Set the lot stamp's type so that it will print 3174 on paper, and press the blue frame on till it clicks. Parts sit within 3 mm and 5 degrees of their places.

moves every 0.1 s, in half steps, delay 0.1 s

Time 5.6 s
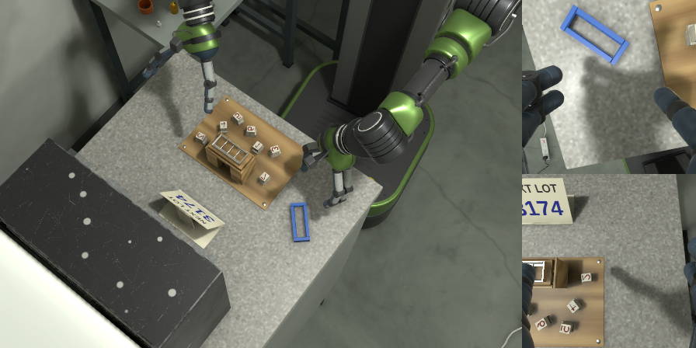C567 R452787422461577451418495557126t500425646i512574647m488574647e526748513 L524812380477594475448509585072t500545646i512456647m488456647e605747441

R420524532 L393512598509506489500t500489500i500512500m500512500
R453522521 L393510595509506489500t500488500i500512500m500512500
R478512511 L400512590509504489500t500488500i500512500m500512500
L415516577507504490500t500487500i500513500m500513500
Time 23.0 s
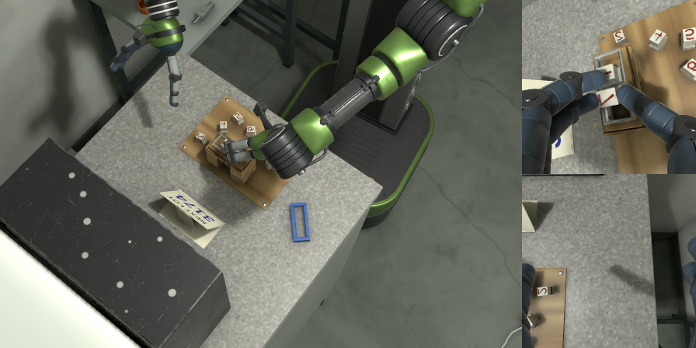C567 R439790427460578451418494557126t500425646i512574647m488574647e521748509 L486804395437572528572543554012t500515645i512488646m488485647e575735421

L493504507480500475500
L491504509480500475500
L490506507482500478500
L495506506486500483500
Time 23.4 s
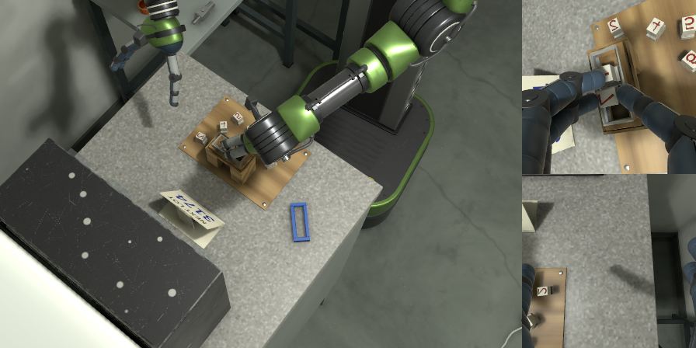C567 R439790427460578451418494557126t500425646i512574647m488574647e521748509 L485805396446582520578538550011t500515645i512488646m488485647e571733422

L498504504
L501504504495500493500
hold
hold
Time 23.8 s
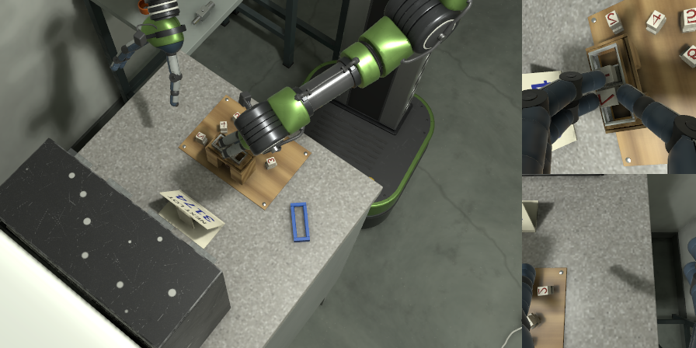C567 R439790427460578451418494557126t500425646i512574647m488574647e521748509 L484805396450585517579537548011t500515645i512489645m488485647e570732423

hold
Lt500499500m500502499
Lt500499500i500500501m500500501
Lt500502500i500498500m500498500
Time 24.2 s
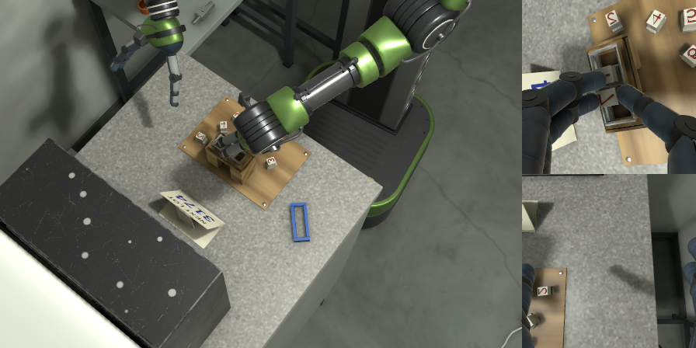C567 R439790427460578451418494557126t500425646i512574647m488574647e521748509 L484805396450585517579537548012t500516645i512489645m488485647e570732423

Lt500503500i500497500m500497500
Lt500505500i500495501m500496500
Li500495501m500496500
Lt500506501i500494502
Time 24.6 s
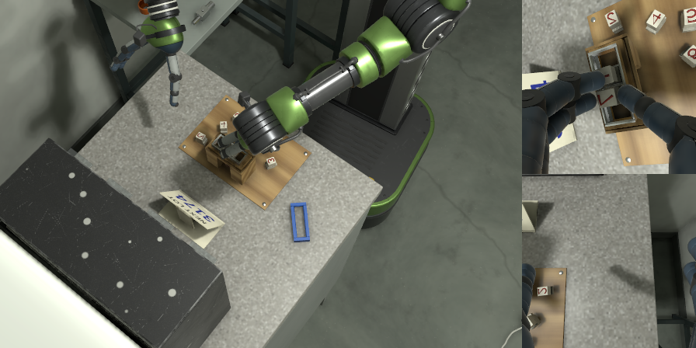C567 R439790427460578451418494557126t500425646i512574647m488574647e521748509 L484806396450585517579537548015t500516644i512488644m488481647e569732423

Lt500507501i500493502
hold
Lt500508502i500494502
R500490503 L503496505502498499500t500508502i500499500
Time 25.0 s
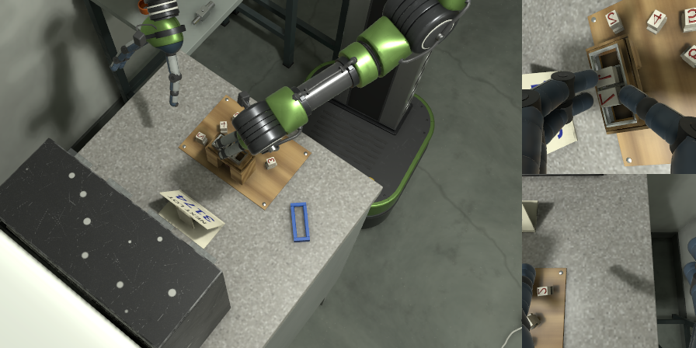C567 R439790427460578451418494557126t500425646i512574647m488574647e521748509 L484806396451585516580537548020t500518643i512481646m488479647e569732423

R495474506 L504484509502494499500t500509502i500502499
R479468515 L502478516500486497500
R456472528 L500478524501474494500t500504502i500500499
R445494536 L498482531501464492500t500498501i500498501
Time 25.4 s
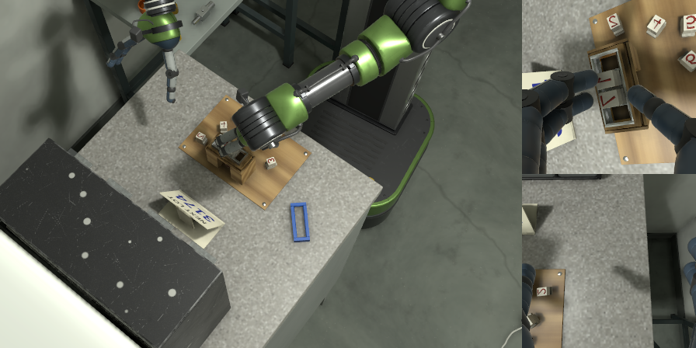C567 R436787429460578451418494557126t500425646i512574647m488574647e519748508 L484803398451586514577535553028t500526645i512483645m488479647e571734425

R448520534 L495490538503456490500t500496500i500497501
R463530524 L493492539503452490500
R480524514 L493496542503452490500
L494496541504452492500
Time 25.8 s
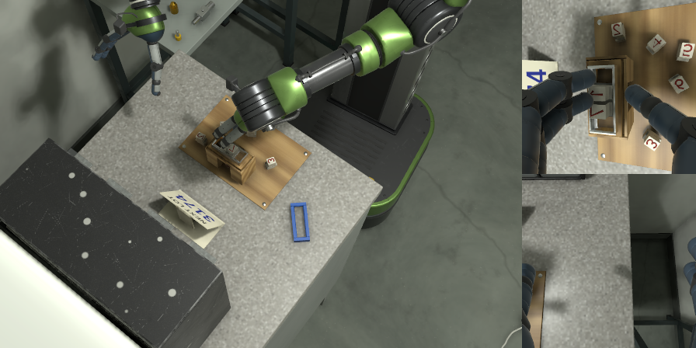C567 R429790433460578451418495557126t500425646i512574647m488574647e515748507 L482802403454589502563530572025t500522646i512480646m488479647e573736429

L496498542506452491500
L494498541507450493500
L494502541507450493500
L493504539507450493500
